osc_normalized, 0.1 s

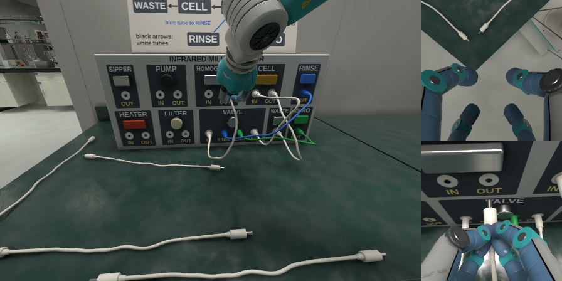R 611 -93 187, 77 -3 -64, -47 -69 -54, 0, tips 0 -5 123, 6 0 124, 0 9 123, -9 0 124. L 330 300 331, 0 0 -100, 0 -100 0, 40, tips 0 27 123, 27 0 123, 0 -27 123, -27 0 123. Base. Head -5 26. Camera 168 -7 276, 90 -7 -44, -8 -100 0

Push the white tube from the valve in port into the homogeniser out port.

[0.033, 0.002, -0.008, 0.000, 0.000, 0.000, 1.00, 0.000, 0.008, -0.007, -0.007, 0.000, -0.006, 0.000, -0.006, -0.006, 0.013, 0.000, -0.006, 0.000, 0.000, 0.000, 0.000, 0.000, 0.000, 0.36, 0.000, 0.000, 0.000, 0.000, 0.000, 0.000, 0.000, 0.000, 0.000, 0.000, 0.000, 0.000, 0.000, 0.000, 0.000, 0.000, 0.000]
